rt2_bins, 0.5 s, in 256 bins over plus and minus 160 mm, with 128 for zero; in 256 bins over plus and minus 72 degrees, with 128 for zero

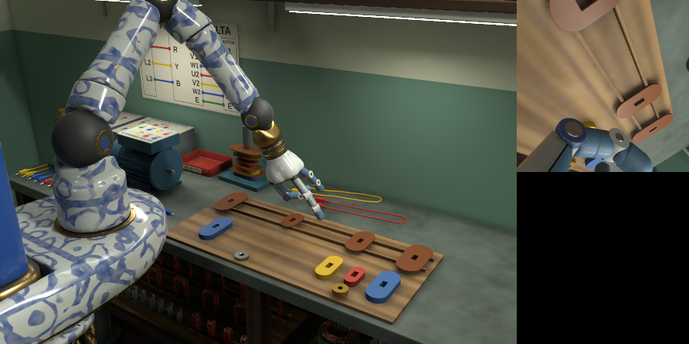R 472 -234 95, 21 -36 -91, 46 -78 42, 115, tips 0 28 100, 73 42 145, -73 42 145. Base. Camera -529 -857 693, 73 55 -39, 59 -81 -3

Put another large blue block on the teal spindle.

0 91 40 120 129 128 95 49 128 128 128 128 128 128 128 128 128 128 128 128
